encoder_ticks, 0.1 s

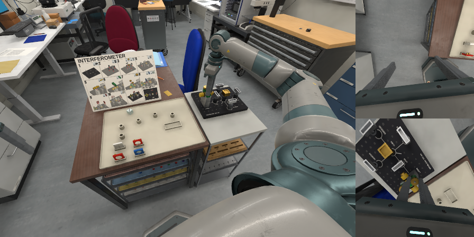R joints 61 65 -50 96 -101 105 -5, 574 -505 871, 1 -1 -100, -50 86 -1, 25. L joints 84 55 -71 110 91 -104 53, 562 330 937, 0 0 -100, -1 -100 0, 128. Torso joints 615. Camera 123 -40 1339, 58 -34 -74, -50 -86 0
2747,2785,1483,3142,897,3240,1996,25,3007,2678,1236,3295,3089,863,2657,128,615

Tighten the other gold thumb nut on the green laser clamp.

2744,2784,1487,3141,896,3242,2068,21,3008,2678,1236,3295,3089,863,2657,128,615
